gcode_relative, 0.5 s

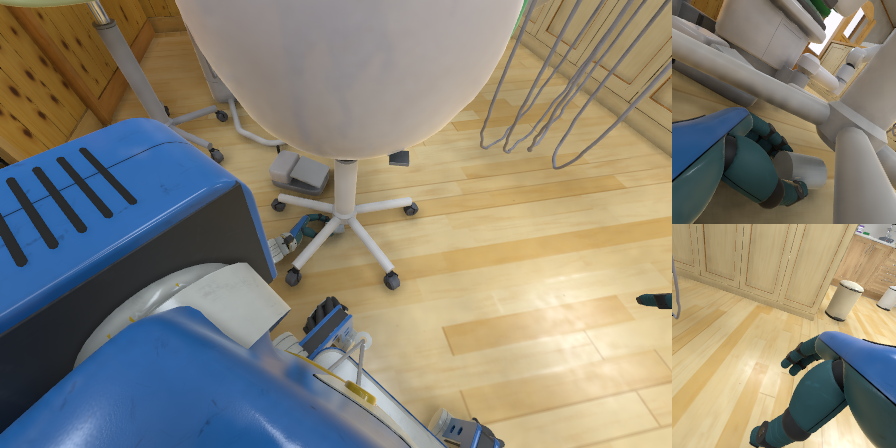R 499 -212 444, 30 27 -91, 67 -74 0, 80, tips 15 -1 124, 21 94 125, 4 95 125. L 487 416 23, 70 -66 -27, -69 -73 0, 34, tips 15 -21 125, 21 -70 125, 4 -70 125. Base. Head 41 54. Camera 106 48 786, 44 38 -81, 66 -75 0

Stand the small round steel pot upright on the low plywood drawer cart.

T1 G91 G1 X0.0 Y0.0 Z0.0 A0.0 B0.0 C0.0 S79.9
T2 G91 G1 X-55.0 Y35.9 Z8.8 A-0.1 B0.0 C1.1 S19.2
